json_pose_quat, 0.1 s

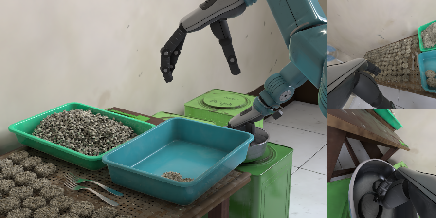R 337 -508 358, 1 0 -100, 94 -35 1, 3, tips 16 37 124, 21 55 125, 5 56 125. L 577 84 791, 0 0 -100, -100 0 0, 96, tips 15 12 123, 21 -106 124, 4 -106 125. Camera 756 968 1055, -12 -93 -35, -99 13 -2
{"right": {"position": [0.337, -0.508, 0.358], "rotation": [0.001, 0.820, 0.572, 0.004], "gripper": 0.003, "thumb": [0.016, 0.037, 0.124], "index": [0.021, 0.055, 0.125], "middle": [0.005, 0.056, 0.125]}, "left": {"position": [0.577, 0.084, 0.791], "rotation": [0.001, 0.707, -0.708, -0.001], "gripper": 0.096, "thumb": [0.015, 0.012, 0.123], "index": [0.021, -0.106, 0.124], "middle": [0.004, -0.106, 0.125]}}

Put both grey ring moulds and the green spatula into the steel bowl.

{"right": {"position": [0.338, -0.508, 0.359], "gripper": 0.005, "thumb": [0.016, 0.036, 0.124], "index": [0.021, 0.057, 0.125], "middle": [0.005, 0.058, 0.125]}, "left": {"position": [0.577, 0.084, 0.790]}}
